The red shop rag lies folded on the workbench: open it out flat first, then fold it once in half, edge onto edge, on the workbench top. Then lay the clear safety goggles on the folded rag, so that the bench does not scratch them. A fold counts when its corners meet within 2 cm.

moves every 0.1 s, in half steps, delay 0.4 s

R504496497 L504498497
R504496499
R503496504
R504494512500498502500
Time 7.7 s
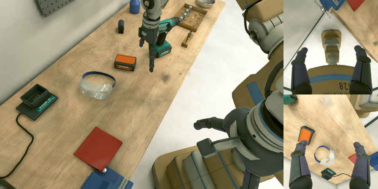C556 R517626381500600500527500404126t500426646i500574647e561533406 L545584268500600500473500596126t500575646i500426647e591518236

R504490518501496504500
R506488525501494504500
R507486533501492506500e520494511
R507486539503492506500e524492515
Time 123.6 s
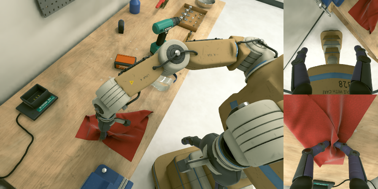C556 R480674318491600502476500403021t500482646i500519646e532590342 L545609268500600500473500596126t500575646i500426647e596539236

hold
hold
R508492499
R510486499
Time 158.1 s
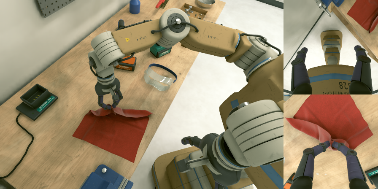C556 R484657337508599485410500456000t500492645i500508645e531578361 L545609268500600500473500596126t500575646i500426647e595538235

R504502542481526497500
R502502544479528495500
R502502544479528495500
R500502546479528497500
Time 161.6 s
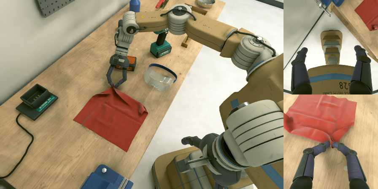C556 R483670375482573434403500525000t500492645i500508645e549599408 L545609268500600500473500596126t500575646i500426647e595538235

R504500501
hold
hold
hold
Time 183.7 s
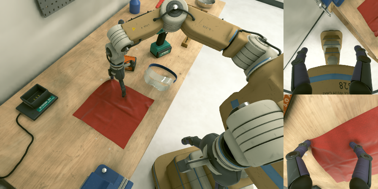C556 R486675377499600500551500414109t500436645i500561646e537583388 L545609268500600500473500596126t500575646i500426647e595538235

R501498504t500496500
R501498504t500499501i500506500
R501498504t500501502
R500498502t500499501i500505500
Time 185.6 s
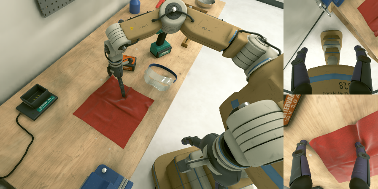C556 R484675381499600499551500414126t500425646i500576646e536584387 L545609268500600500473500596126t500575646i500426647e595538235

R504492499500500500500
R504484499
R502470498502500502500t500511500i500489500
R503452495502498502500t500512500i500490499
R506444485502492500500t500510500i500491499
R510446470502484500500t500507499i500490499
R512456454500476500500t500506500i500489500
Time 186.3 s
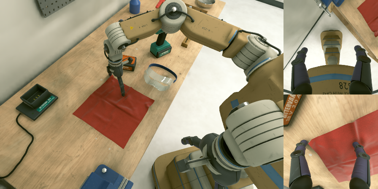C556 R484674381500600499551499414126t500426646i500570648e536583387 L544609268500600500473500596126t500575646i500426647e595538235

R514462442500470500500t500506500i500489500
R515466433500466498500t500507500i500488500
R515468429500464498500t500508500i500489500
R515468429500462500500t500508500i500488500
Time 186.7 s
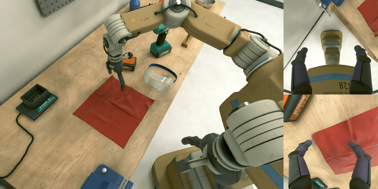C556 R485664378499600500557501417101t500440646i500557647e537577387 L545609268500600500473500596126t500575646i500426647e595538235

R517468431500462500500t500508500i500488500
R517468433500464500500t500508500i500490500
R517470431502464498500t500508500i500495500
R515474429500464498500t500510500i500496500
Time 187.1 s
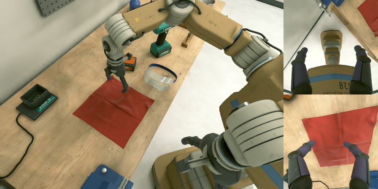C556 R487657365499600500574500433077t500449646i500543647e537572382 L545609268500600500473500596126t500575646i500426647e595538235

R515482431500464500500t500511500i500498500
R515492433500464500500t500507499i500487497
R516500437500466500500t500503500i500499500
R515506435500466500500t500502500
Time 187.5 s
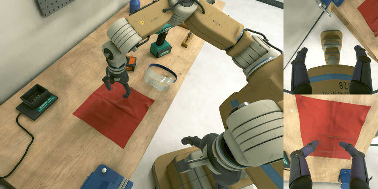C556 R489651350500600501590501456056t500459646i500531647e536567375 L545609268500600500473500596126t500575646i500426647e595538235

R515508435500466500500
R515506433498466500500
R515506435498468500500
R516506439500468500500i500501500
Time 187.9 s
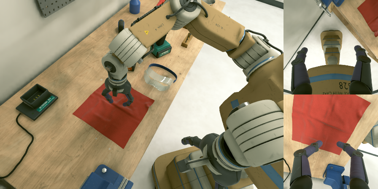C556 R491649336500600501598501481038t500469646i500524646e536566366 L545609268500600500473500596126t500575646i500426647e595538235

R514506442500468500500
R513504448500472500500
R511502462500482500500
R507500477498488500500
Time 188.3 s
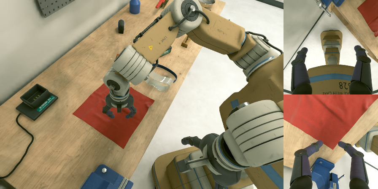C556 R494652322500600500600500506041t500470646i500528647e535566356 L545609268500600500473500596126t500575646i500426647e595538235

R505498491
R504498497
hold
hold
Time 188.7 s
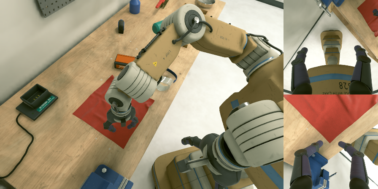C556 R496653312500600501597500525042t500470646i500529647e535567347 L545609268500600500473500596126t500575646i500426647e595538235

R504498514500506502500t500490500i500511500
R502500530500512502500t500478500i500523500
R501502552500520500500t500476500i500525500
R500506573500528500500
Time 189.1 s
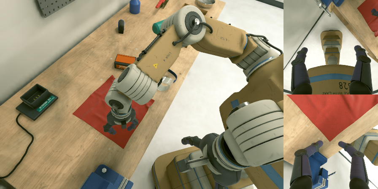C556 R496653310500600500596500528042t500470646i500529647e535568347 L545609268500600500473500596126t500575646i500426647e595538235

R500506585500534500500i500508499
R498506589502536500500e501502563
R498506591502536500500t500499500
R498506589500536500500
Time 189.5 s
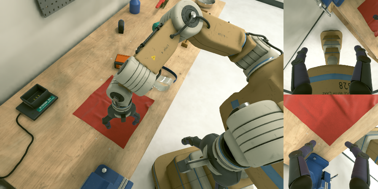C556 R496654319499600500599501517087t500448646i500551647e535567353 L545609268500600500473500596126t500575646i500426647e595538235

R500506589500534500500
R500506589502534500500
R498506589502536500500
R498506589502536500500
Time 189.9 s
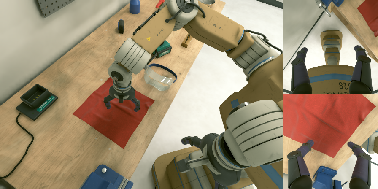C556 R495656338499600500600501490095t500444646i500556647e535568369 L545609268500600500473500596126t500575646i500426647e595538235

R498508591500536500500
R498508587500534500500
R501512581502532500500
R501516566502528500500
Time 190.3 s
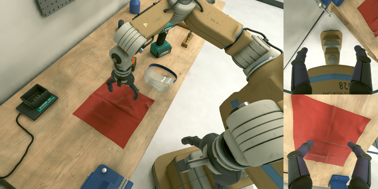C556 R494658357500600500594500465096t500444646i500556647e538570383 L545609268500600500473500596126t500575646i500426647e595538235

R501526540502518502500
R501536522500508502500
R501540508
R502538502
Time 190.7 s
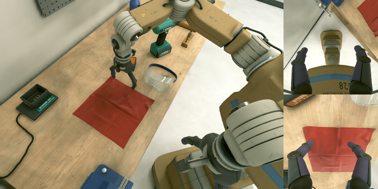C556 R493661375500600500582500443096t500444646i500556647e541574393 L545609268500600500473500596126t500575646i500426647e595538235

R504528497
R504518497
hold
R504500497
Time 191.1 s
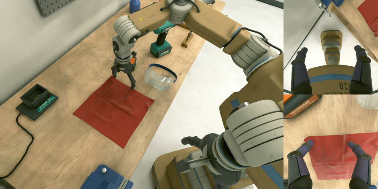C556 R493670380500600500579500438096t500444646i500556647e542579396 L545609268500600500473500596126t500575646i500426647e595538235

hold
hold
hold
R504498499500502500500
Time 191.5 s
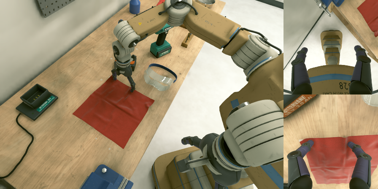C556 R493674380500600500579500438096t500444646i500556647e541581395 L545609268500600500473500596126t500575646i500426647e595538235

hold
R504500497
R502500498
R502500500
R500500502t500497500i500503500
R498502502
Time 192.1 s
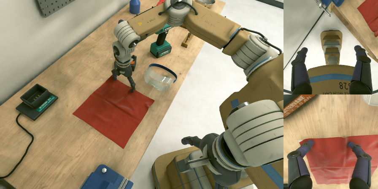C556 R493674380500600500578500438096t500444646i500556647e541581396 L545609268500600500473500596126t500575646i500426647e595538235

R497502505t500495500i500505500
R497500505t500495500i500505501
R497500505t500494499i500506500
R497500505t500493499i500506500
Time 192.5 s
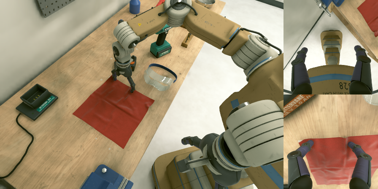C556 R493675380500600500578500438098t500443646i500557646e541582395 L545609268500600500473500596126t500575646i500426647e595538235

R499500504t500491499i500507500
R498500502t500491499i500507500
R498500502t500492499i500507499
R498500502t500494499i500506499
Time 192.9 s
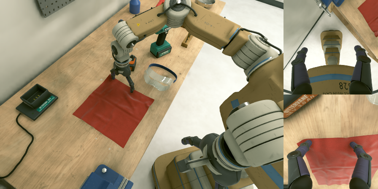C556 R491675381500600500578500438108t500438646i500563647e540582394 L545609268500600500473500596126t500575646i500426647e595538235

R498500502t500495499i500507499
R500500502t500498500
Rt500500501i500504499
R502498500t500502502
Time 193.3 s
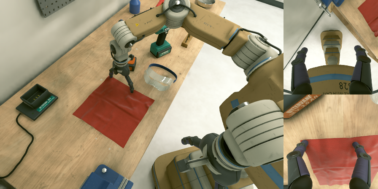C556 R490675382500600500578500438126t500428645i500571647e539583393 L545609268500600500473500596126t500575646i500426647e595538235

R502500500t500503502i500501500
hold
Rt500503501i500499501
R504500499i500498501
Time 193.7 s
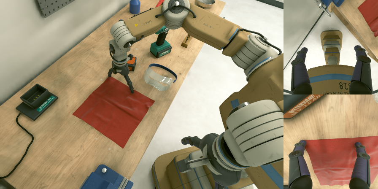C556 R489675383500600500578500438126t500424645i500577646e539583393 L545609268500600500473500596126t500575646i500426647e595538235

Ri500497501
Ri500496501
Ri500496501
Ri500496501
Ri500496501
R504496499i500495501
R504490499i500495502
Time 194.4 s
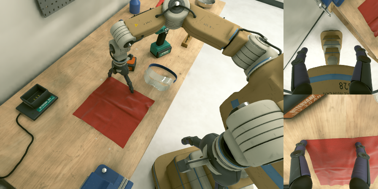C556 R489675383500600500578501438126t500425646i500577646e539583393 L545609268500600500473500596126t500575646i500426647e595538235

R504482499t500506501i500491501
R505466495500498500500t500512500i500487500
R507454491
R507452479500494500500t500508499i500490499
R508462467500488500500t500506499i500489499
R508472453500484500500t500506500i500488500
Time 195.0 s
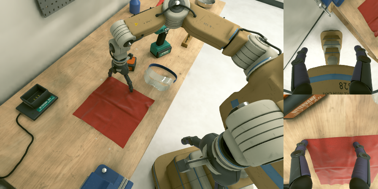C556 R489673383500600500578500438125t500428647i500570647e539582393 L544609268500600500473500596126t500575646i500426647e595538235

R510478444500480498500t500506500i500487500
R512482438502478498500t500507500i500487500
R512482438500480500500t500508500i500488500
R511482436500480500500t500508500i500488500
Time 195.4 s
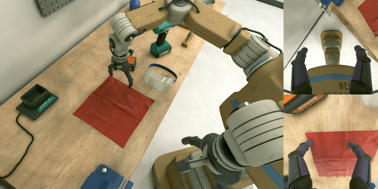C556 R490665379499600500581501442097t500441646i500555646e540577393 L545609268500600500473500596126t500575646i500426647e595538235

R512482440500478500500t500508500i500490500
R512482438500478500500t500508500i500495500
R512482438500480500500t500509500i500496500
R509482436498480498500t500511500
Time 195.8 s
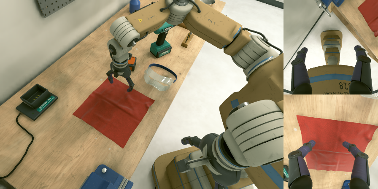C556 R491661367500600501589501454073t500450646i500539646e538575388 L545609268500600500473500596126t500575646i500426647e595538235

R509484436498478498500t500506499i500490498
R510490440500478500500t500519495i500470490
R510496438500478500500t500505499i500495499
R510500438500478500500t500499501i500511503
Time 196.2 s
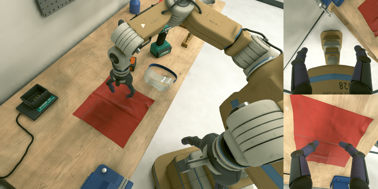C556 R493658354500600501595501468053t500461646i500531647e537572381 L545609268500600500473500596126t500575646i500426647e595538235

R510502438500478500500
R509502436500478500500i500510502
R507504436498476500500
R507504436498476500500
